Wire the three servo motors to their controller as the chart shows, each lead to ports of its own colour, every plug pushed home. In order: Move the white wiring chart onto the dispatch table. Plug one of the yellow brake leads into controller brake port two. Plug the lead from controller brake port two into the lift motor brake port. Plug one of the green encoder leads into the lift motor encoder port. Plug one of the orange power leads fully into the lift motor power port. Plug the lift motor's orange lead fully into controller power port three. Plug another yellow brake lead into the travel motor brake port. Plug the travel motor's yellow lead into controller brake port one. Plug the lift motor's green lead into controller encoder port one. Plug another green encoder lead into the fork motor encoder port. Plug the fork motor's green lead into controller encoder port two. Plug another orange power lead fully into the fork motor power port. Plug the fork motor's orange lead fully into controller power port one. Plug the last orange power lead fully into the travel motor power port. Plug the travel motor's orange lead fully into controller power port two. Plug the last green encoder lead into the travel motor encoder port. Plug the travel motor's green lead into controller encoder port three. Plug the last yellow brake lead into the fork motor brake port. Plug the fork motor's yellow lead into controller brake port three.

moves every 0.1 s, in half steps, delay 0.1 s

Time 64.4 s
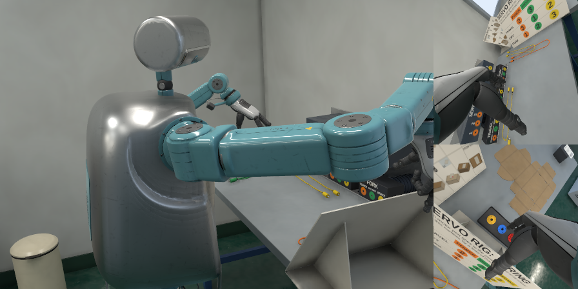C516 R599600477480581556527559424069t515488623i515603625m506543574e550558419 L523605632512597522412500547096t515512623i521394624m504394625e435593638

R504478472490484501500t500513501i500486496
R503472457490482501500t500511498i500488491
R503472455492486502500t500510492i500488484
R503476461494490502500t500512484i501490487
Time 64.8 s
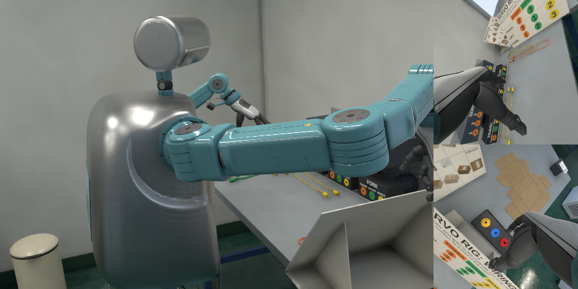C516 R600595470473584547535554424044t515504623i515584618m506543574e550556419 L523605632512597522412500547096t515512623i521394624m504394625e435593638

R503484476496494501500t501510485i502490492
Rt501510490i502490498
Rt501511496i500495500
Rt501510499i500495500
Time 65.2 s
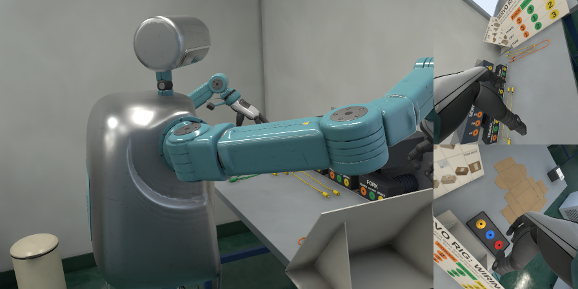C516 R600593465471585545537553424024t516518607i517570608m506543574e549554418 L523605632512597522412500547096t515512623i521394624m504394625e435593638

R500500500t500503499i500498499
Rt499495500i500499500
Rt500499500i500498500
Rt501503500 B501501501
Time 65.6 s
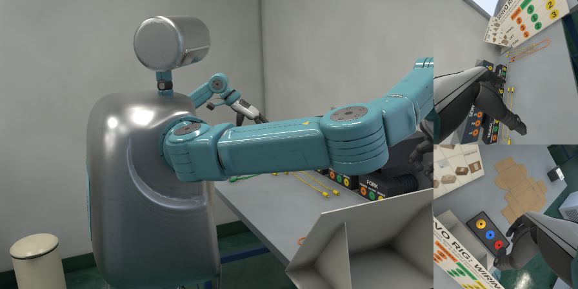C516 R600593465471585545537553424019t516522607i517568608m506543574e549554418 L523605632512597522412500547096t515512623i521394624m504394625e435593638

B502507505
Rt500504500 B505515510
Rt500506498i501492497m500500499 B508523515
Rt500501500i500499500m500500501 B511531521
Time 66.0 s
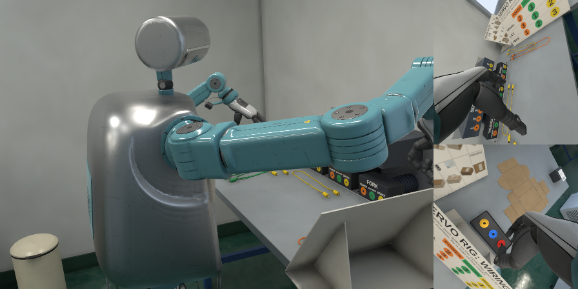C516 R601593472470585544539553425013t517527607i517566608m506543574e550554423 L520605637511597522411500545096t515512623i521394624m504394625e433593641

Rt500502499i500498499m500501500 B513539526
Rt500499501i499503501m500501501 B515545530
B517551534
B518556538
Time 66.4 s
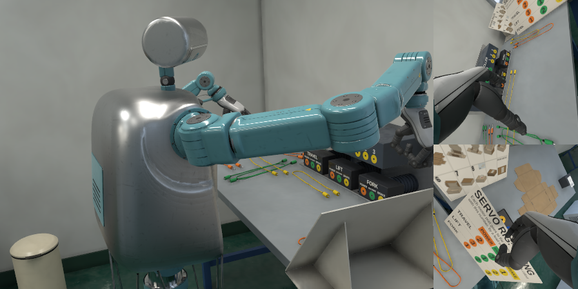C516 R603593504467585541545553428011t517529606i518565607m506544574e556554448 L509605661509597523407500538096t515512623i521394624m504394625e423593657

B519560540
B520563542
B521565544
B521566545
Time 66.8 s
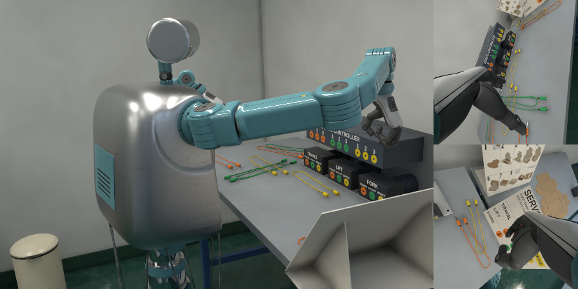C516 R601593551462585537553553434012t517528606i517566608m506544574e561554488 L488605696507597524403500526096t515512623i521394624m504394625e404593680

B521566545
B520565544
B520563542
B519560540
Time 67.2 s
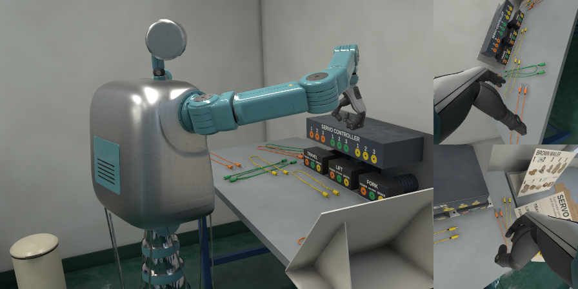C516 R592593602457585531562553442012t517528606i517566608m506544574e561554534 L460605730503597524401500513096t515512623i521394624m504394625e379593702

B518555537
B517550534
B515544530
B513538526
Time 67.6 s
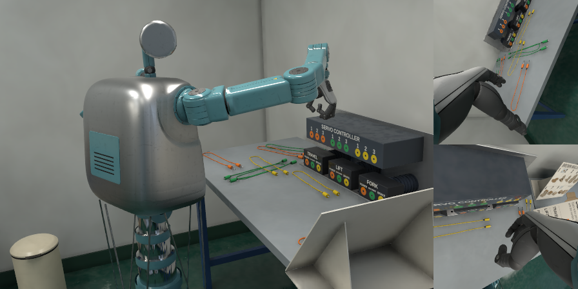C516 R579593642454585526568553449012t517528607i517566608m506544574e556554572 L434605754501597525400500502096t515512623i521394624m504394625e356593719

B510531521
B508523515
B505514510
B502506505
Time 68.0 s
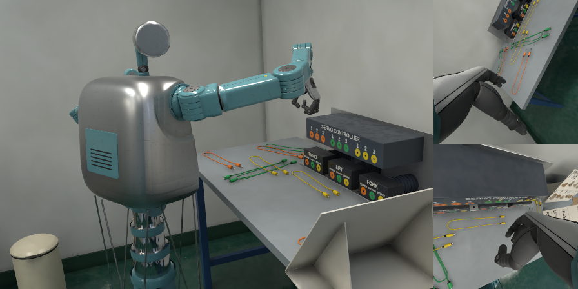C516 R571593662453585523571553453012t517528607i517566608m506544574e551554594 L420605766499597524400500496096t515512623i521394624m504394625e342593727

hold
hold
hold
hold
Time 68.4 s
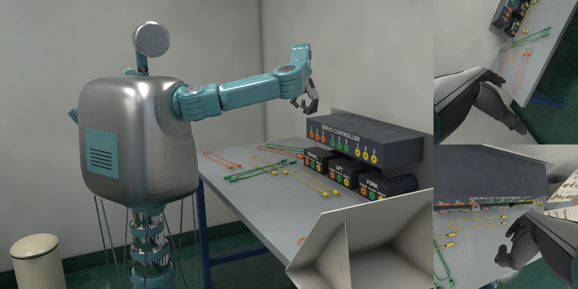C516 R571593663452585524571553453012t517528607i517566608m506544574e551554596 L419605766499597525400500495096t515512623i521394624m504394625e341593727

hold
hold
R509522488495490497500
R518544476489480495500
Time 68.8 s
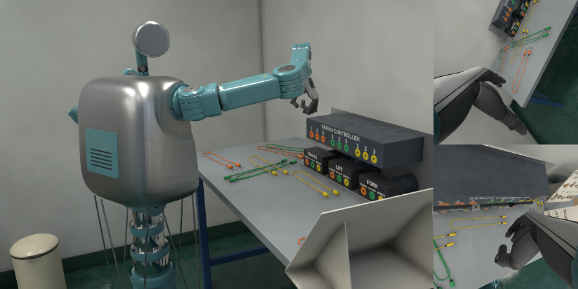C516 R571593663452585523571553454012t517528607i517566608m506544574e551554596 L419605766499597525400500495096t515512623i521394624m504394625e341593727

R524560467485474494500
R525564463483472492500
R526566461484470490500
R525568463484470490500
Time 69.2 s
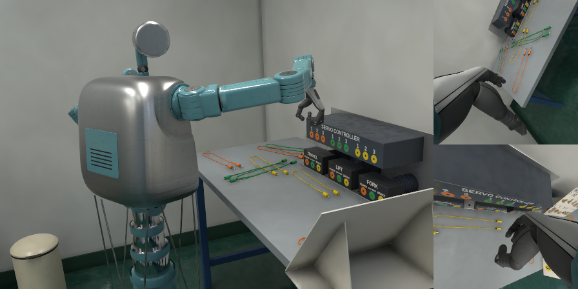C516 R576606655454589504582544463012t517528607i517566608m506544574e551558594 L419605766499597525400500495096t515512623i521394624m504394625e341593727

R525566465484472488500
R525566465482472488500
R522566466482472488500e499514485
R520564468485472486500
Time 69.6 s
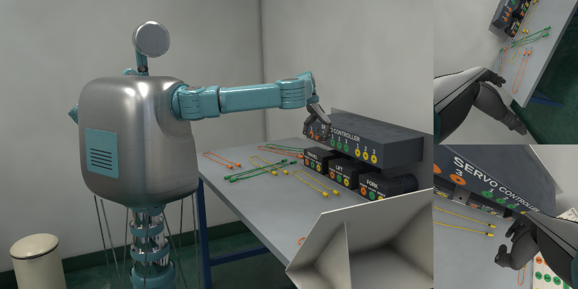C516 R581620647463591484591533477012t517528607i517566608m506544574e552563591 L419605766499597525400500495096t515512623i521394624m504394625e341593727

R518562469487472487500
R517564471487472487500
R516562475487472485500
R514560477488472483500
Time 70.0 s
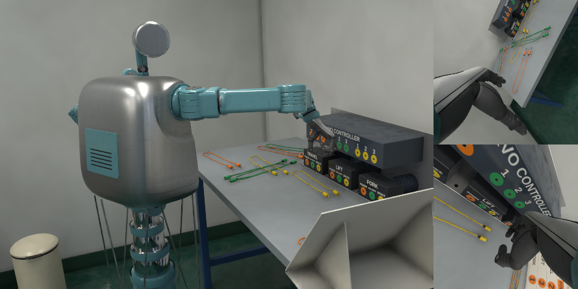C516 R586634640477592468597522494012t517528607i517566608m506544574e552567588 L419605766499597525400500495096t515512623i521394624m504394625e341593727

R509556480488472483500
R509556481488474483500
R506554485488474483500
R503552488490474481500e500514502
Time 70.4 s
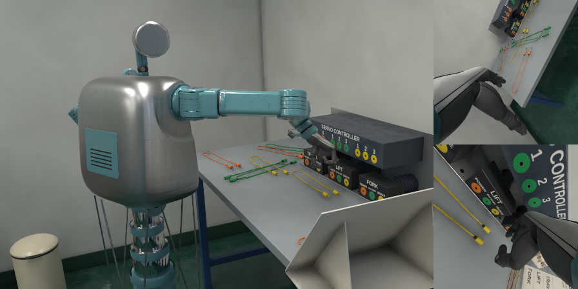C516 R589646635496590457599510512012t517528607i517566608m506544574e551571586 L419605766499597525400500495096t515512623i521394624m504394625e341593727

R499552494492478484500
R499550498495482486500
R500550500496488491500
R500546500
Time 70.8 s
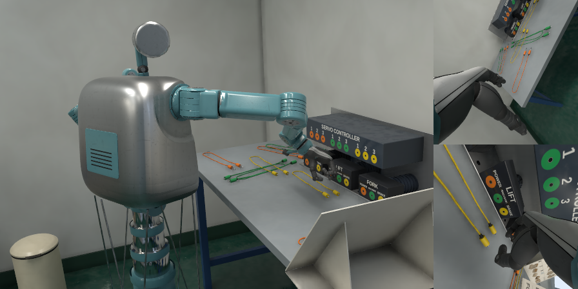C516 R589656634513587452596501527012t517528607i517566608m506544574e551575587 L419605766499597525400500495096t515512623i521394624m504394625e341593728

R500530498500500500500
hold
R500500500
hold
R500502500
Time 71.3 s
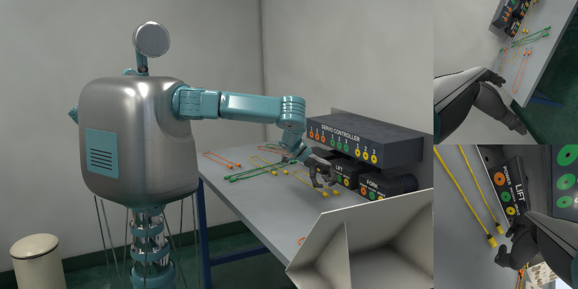C516 R589661634514587452596500528012t517528607i517566608m506544574e551578589 L419605766499597525400500495096t515512623i521394624m504394625e341593728

R500516500
R498532500500502500500
R496536499
R496530501
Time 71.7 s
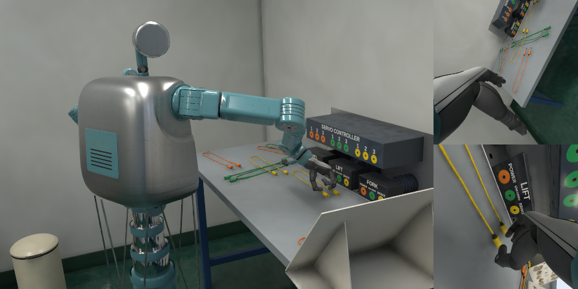C516 R589666634513587452596500527012t517528607i517566608m506544574e551580591 L419605766499597525400500495096t515512623i521394624m504394625e341593728

R492522500500504498500
R492516500500508498500
R494510501500506500500
hold
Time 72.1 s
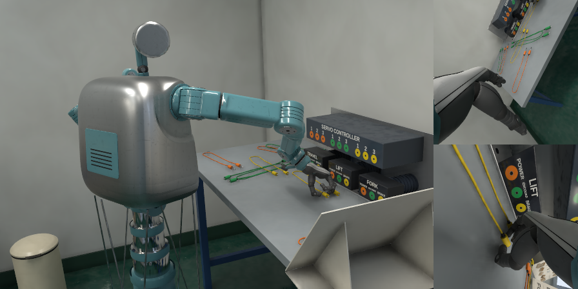C516 R588670634512587451597500523012t517528607i517566608m506544574e550583593 L419605766499597525400500495096t515512623i521394624m504394625e341593728

hold
Rt500503500i500497500
Rt501505500i501495500
hold
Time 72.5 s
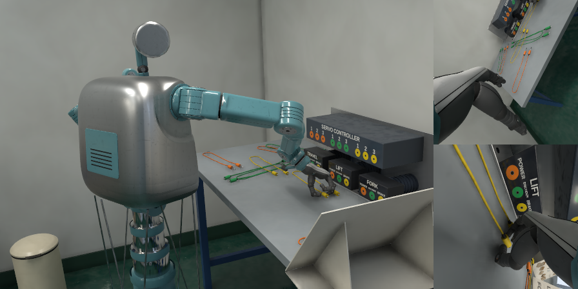C516 R587670634512587451597500523010t517529607i518564608m506544574e550584593 L419605766499597525400500495096t515512623i521394624m504394625e341593728

Rt500503500i500495500
Ri500495500
Rt500497499i500499499
Rt500500498i500498498m500500498
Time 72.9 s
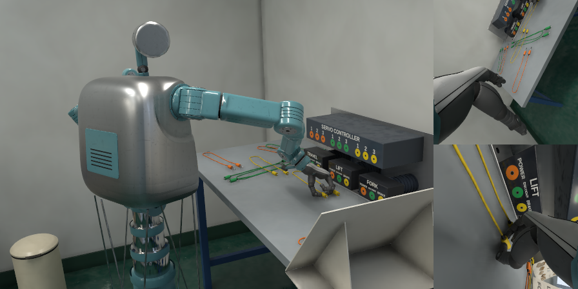C516 R588670634512587451597500523004t517532607i518560608m506544574e550584593 L419605766499597525400500495096t515512623i521394624m504394625e341593728

Rt500502498m500500497
Rt500503499i500497499m500500497
Rm500500497
Rt501502500m500500497
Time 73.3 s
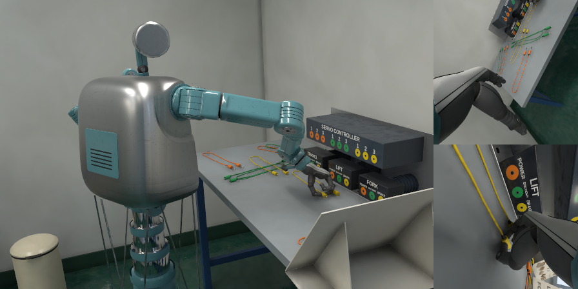C516 R588670634512587451597500523004t518533605i518560607m506544571e550584593 L419605766499597525400500495096t515512623i521394624m504394625e341593728

R500494500i501496499m500500497
R500488500t500503499m500500497
R502478500m500500497
R500474500e504480493
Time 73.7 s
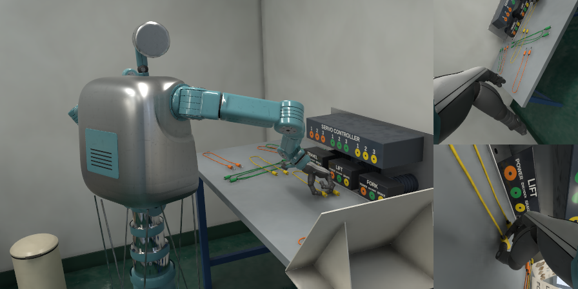C516 R588669634512587451597500523004t518533606i519559608m506544567e550583593 L419605766499597525400500495096t515512623i521394624m504394625e341593728

R500480500
Rm500500498
hold
hold
R500478500500496500500t500505498i501493497m500500501
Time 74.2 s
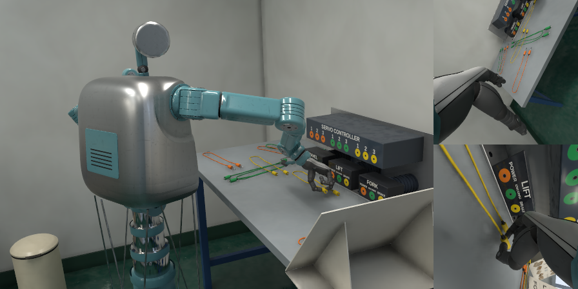C516 R588665634512587451597500523003t518533606i519559608m506544564e551580592 L419605766499597525400500495096t515512623i521394624m504394625e341593728

R500454500500490500500t501509496i502490495m500501500
R500436500500480500500i502490494
R501428496500470500500t501511495i502489494m500501499
R503416495500466500500m500500499
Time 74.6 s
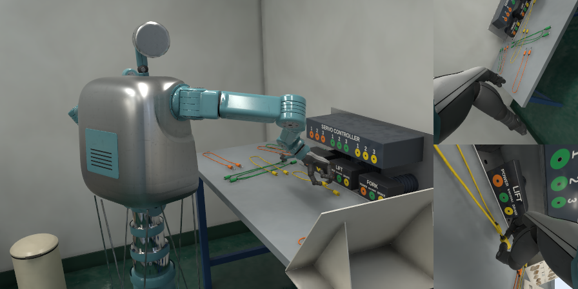C516 R588657634516587452595500530003t518533606i520558608m506545564e551576587 L419605766499597525400500495096t515512623i521394624m504394625e341593728

R506406493500466502500
R506400493500464502500m500500499e483460426
R506400491500464500500
R505406487500466500500
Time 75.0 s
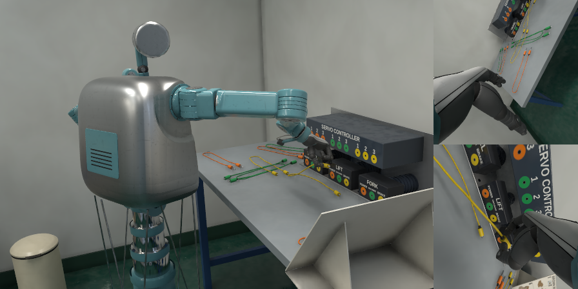C516 R589638633527587458584500554003t518534606i521558608m506545563e548569572 L419605766499597525400500495096t515512623i521394624m504394625e341593728

R506412485500466500500
R506424483500466500500
R506436483500466500500
R505450481500468500500
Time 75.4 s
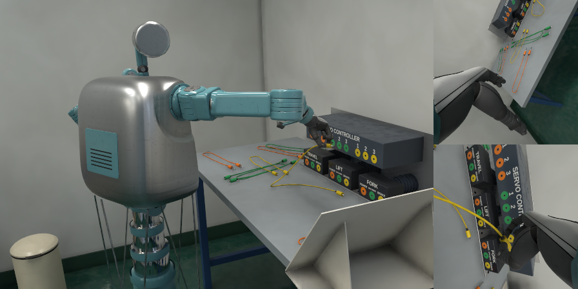C516 R591619630537587466568499573003t518534606i521558608m506545563e542566557 L419605766499597525400500495096t515512623i521394624m504394625e341593727

R503464478500468502500
R502480476500468502500
R500492473500466500500
R501506471500466500500
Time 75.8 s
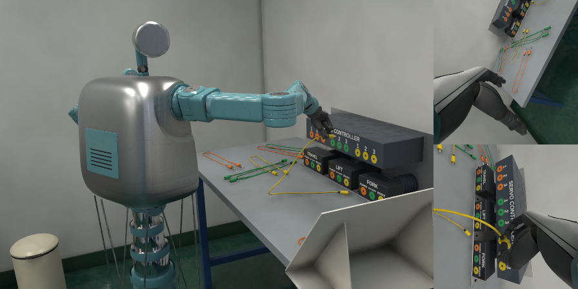C516 R592611626543587476549500587003t518534606i521558608m506545563e536567548 L419605766499597525400500495096t515512623i521394624m504394625e341593727

R499520471500466500500t502510495
R497536470500468500500
R497546470500466500500e469514474
R495556470500466500500e475514477
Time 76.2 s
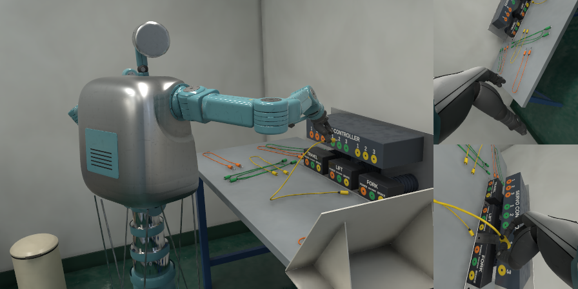C516 R591615621548587487526500597003t518534606i521558608m506545563e529569540 L419605766499597525400500495096t515512623i521394624m504394625e341593727

R495562470500466500500e479508483
R495570470500466500500e486504488
R498568475500464500500e495506497
R499564477500466500500
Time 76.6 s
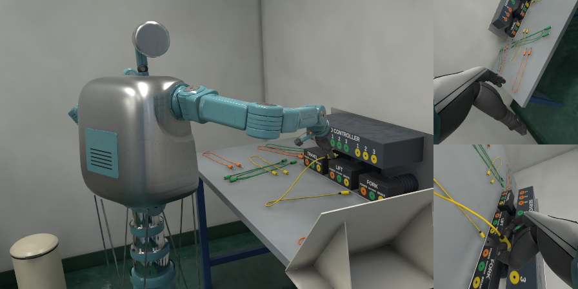C516 R590628615550587500501500600003t518534606i521558608m506545563e525571536 L419605766499597525400500495096t515512623i521394624m504394625e341593727

R500554482500466500500
R501540486500466500500t502510496i499489493
R506524493500466500500
R520498503500478500500
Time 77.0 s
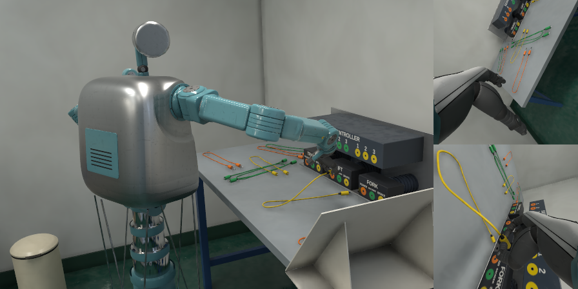C516 R591639611548587512477500597003t519534606i520558608m506545563e526573537 L419605766499597525400500495096t515512623i521394624m504394625e341593727

R536478513
R549464518500498500500
R555460519
R561462521
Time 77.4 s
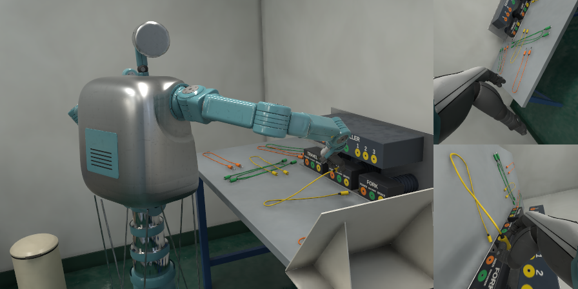C516 R597636613547587517467500594003t520533607i518558608m506545563e532572542 L419605766499597525400500495096t515512623i521394624m504394625e341593727

R562468523
R559482520
R552494516
R530500511
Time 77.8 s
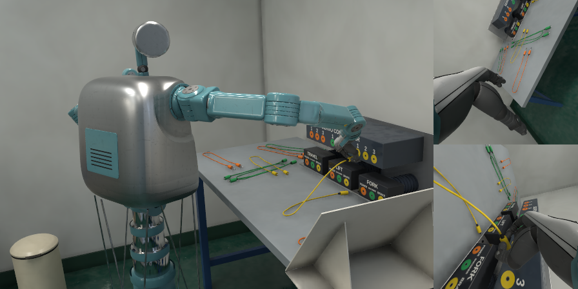C516 R610630617547587517467499594003t520533607i518558608m506545563e540567553 L419605766499597525400500495096t515512623i521394624m504394625e341593727

R511500505
hold
hold
R504500501497492505500e509506521
